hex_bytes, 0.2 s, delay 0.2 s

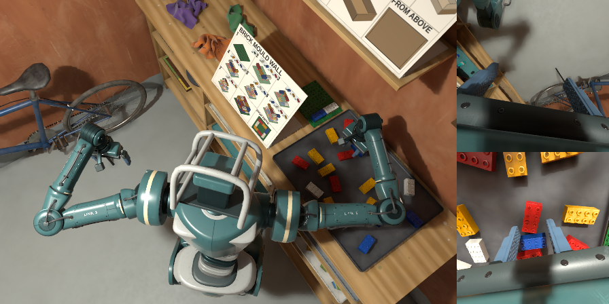R 475 1246 595, -1 100 1, -60 -1 80, 46. L -433 1202 528, 0 100 0, -99 0 13, 110. Base. Camera 1320, 0 91 42, 100 0 0

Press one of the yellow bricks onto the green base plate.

8725B47F680180E7D095C800800800800800800000800800800
